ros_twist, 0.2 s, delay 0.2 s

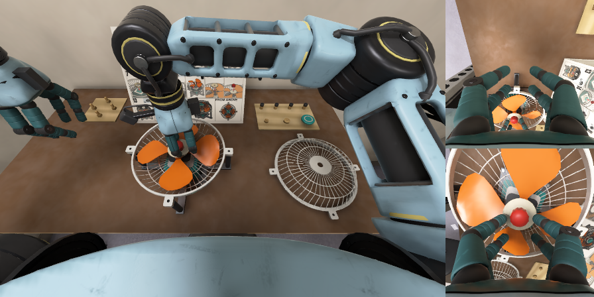R 341 100 133, 0 0 -100, 96 29 0, 39, tips 19 -27 131, 19 28 131, -19 28 131, -19 -27 131. L 344 349 196, 0 0 -100, 100 4 0, 30, tips 18 23 131, 19 -23 131, -19 -23 131, -19 23 131. Base. Head 0 57. Camera 122 2 445, 54 0 -84, 0 -100 0

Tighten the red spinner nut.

right_twist: {linear: {x: 0.015, y: 0.030, z: -0.002}, angular: {x: 0.00, y: -0.03, z: 1.89}}
right_gripper: {position: 0.039}
right_thumb: {thumb_x: 0.000, thumb_y: 0.000, thumb_z: 0.000}
right_index: {index_x: 0.000, index_y: 0.000, index_z: 0.000}
right_middle: {middle_x: 0.000, middle_y: 0.000, middle_z: 0.000}
right_ring: {ring_x: 0.000, ring_y: 0.000, ring_z: 0.000}
left_twist: {linear: {x: 0.000, y: 0.000, z: 0.000}, angular: {x: 0.00, y: 0.00, z: 0.00}}
left_gripper: {position: 0.030}
left_thumb: {thumb_x: 0.000, thumb_y: 0.000, thumb_z: 0.000}
left_index: {index_x: 0.000, index_y: 0.000, index_z: 0.000}
left_middle: {middle_x: 0.000, middle_y: 0.000, middle_z: 0.000}
left_ring: {ring_x: 0.000, ring_y: 0.000, ring_z: 0.000}
cmd_vel: {linear: {x: 0.000, y: 0.000}, angular: {z: 0.00}}
head: {pan: 0.00, tilt: 0.00}
